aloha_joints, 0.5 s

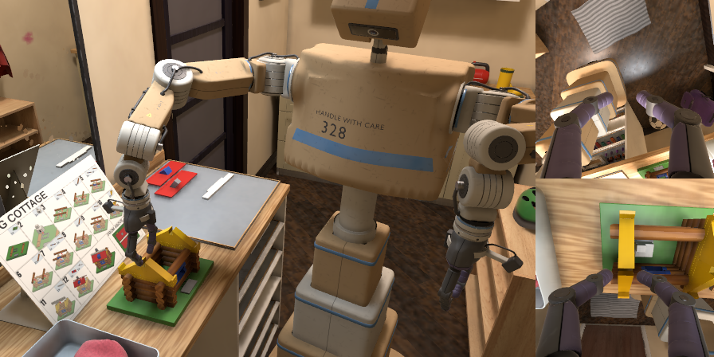R joints 98 32 -122 63 -68 18 -69, 470 -383 164, -3 -1 -100, -98 -20 3, 29, tips 0 -23 146, 0 23 147. L joints 109 42 -104 110 -84 12 -37, 372 290 267, 0 0 -100, 97 -25 0, 29, tips 0 23 146, 0 -22 147. Torso joints 584. Base. Camera 1085 265 841, -78 -40 -48, -47 88 3
[1.903, 0.725, -1.808, 1.918, -1.471, 0.218, -0.651, 0.23, 0.000, 0.023, 0.146, 0.000, -0.022, 0.147, 1.703, 0.565, -2.136, 1.101, -1.191, 0.317, -1.211, 0.23, 0.000, -0.023, 0.146, 0.000, 0.023, 0.147, 0.584, 0.000, 0.000, 0.000]

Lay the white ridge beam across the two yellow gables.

[1.903, 0.726, -1.808, 1.920, -1.471, 0.218, -0.650, 0.23, 0.000, 0.023, 0.146, 0.000, -0.022, 0.147, 1.757, 0.861, -2.080, 1.439, -1.258, 0.177, -1.013, 0.23, 0.000, -0.023, 0.146, 0.000, 0.022, 0.147, 0.584, 0.000, 0.000, 0.000]
